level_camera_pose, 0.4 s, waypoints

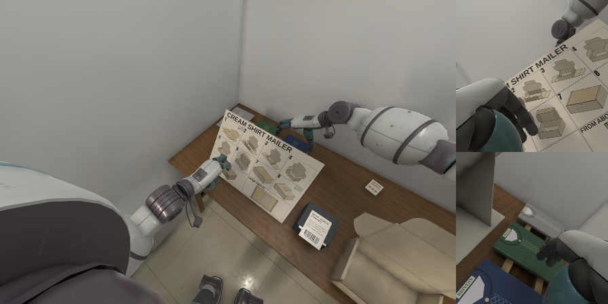R 314 653 550, 0 100 0, -76 0 65, 119, tips 21 -27 144, 30 143 145, 6 144 147. L -23 609 345, 35 82 46, -50 57 -65, 37, tips 21 -29 153, 30 -87 154, 6 -87 155. Base. Camera 757, 0 80 59, 100 0 0
R579663388500600500424500565119t500500500i500500500m500500500 L494652336535582546450557435037t500500500i500500500m500500500 B500500500

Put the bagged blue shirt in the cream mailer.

R578682387500600500426500567119
